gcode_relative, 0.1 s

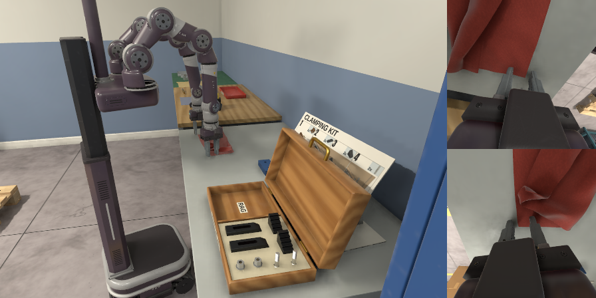R 341 -219 14, 0 0 -100, 100 4 0, 34. L 391 49 23, 0 0 -100, -99 17 0, 35. Base. Camera -162 -1335 572, 41 82 -40, 89 -46 -1

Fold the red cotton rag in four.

T1 G91 G1 X0.0 Y0.0 Z0.0 A0.0 B0.0 C0.0 S34.6
T2 G91 G1 X-0.5 Y0.7 Z-2.5
